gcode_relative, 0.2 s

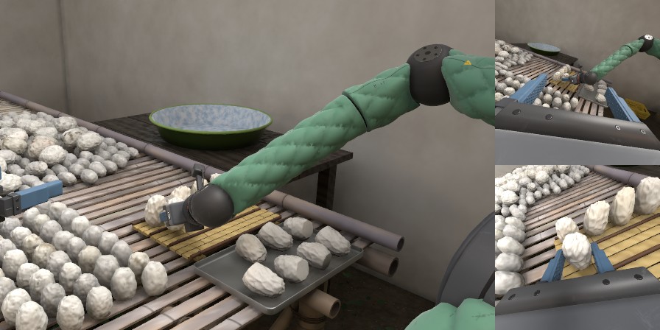R 965 181 68, 89 5 -46, 6 -100 0, 50. L 669 518 304, 58 -81 -7, -81 -58 1, 110. Camera -47 557 561, 83 -46 -32, -48 -88 4

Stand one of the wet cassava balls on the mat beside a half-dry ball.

T1 G91 G1 X0.2 Y0.3 Z-8.1 A0.0 B0.0 C0.0 S47.0
